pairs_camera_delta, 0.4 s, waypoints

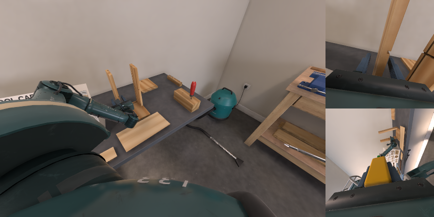R 414 144 208, -82 -39 42, 0 73 68, 42. L -277 -56 706, -56 -56 61, 83 -40 40, 50. Base. Head 34 43. Camera 549, 0 -73 -68

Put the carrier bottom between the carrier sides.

R: position x=+0 y=-1 z=-1 rotation rx=+0.1 ry=-0.1 rz=+0.1 grip=-10 | L: position x=+51 y=+37 z=-42 rotation rx=+0.2 ry=+12.6 rz=+2.5 | base forward=+0 left=+0 turn_left=+0.0
